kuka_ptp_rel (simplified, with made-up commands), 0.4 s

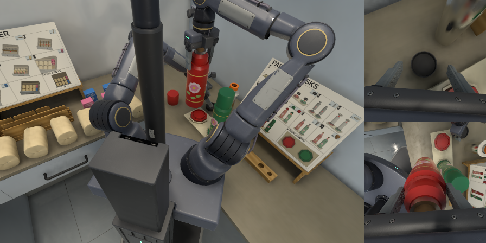R joints 10 24 77 93 -31 101 -157, 309 -46 434, 0 -1 -100, 71 -70 0, 78. L joints -10 67 14 80 -13 23 -49, 555 -99 67, 16 -51 -85, -96 -29 0, 86. Torso joints 568. Base. Camera -345 -141 819, 67 15 -73, 26 -96 4

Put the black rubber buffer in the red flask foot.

R: GRIP(66.4)
L: PTP_REL {A1 0.04, A2 0.38, A3 -0.06, A4 -0.14, A5 -0.13, A6 -0.23, A7 -0.13}
